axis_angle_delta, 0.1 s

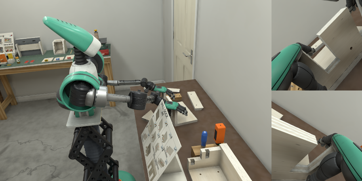R 562 75 77, 34 -8 -94, 91 -23 35, 96, tips 15 -12 123, 21 106 124, 4 106 125, -13 107 122, -28 104 102. L 527 278 79, 33 -8 -94, -91 23 -34, 96, tips 15 12 123, 21 -108 123, 4 -106 125, -12 -107 122, -28 -105 102. Base. Camera 224 -1152 971, 5 88 -48, 99 -10 -8

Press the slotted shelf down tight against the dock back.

right position: 0.0 0.1 -0.3; rotation: 0.24 -0.69 0.69 0.1; thumb: 0.0 0.0 0.0; index: 0.0 0.0 0.0; middle: 0.0 0.0 0.0; ring: 0.0 0.0 0.0
left position: 0.0 0.0 -0.9; rotation: -0.98 0.02 -0.19 0.1; gripper: 9.6; thumb: 0.0 0.1 0.0; index: 0.0 -0.4 -0.2; ring: 0.0 0.0 0.0; little: 0.0 0.0 0.0
base: 0.0 0.0 0.0
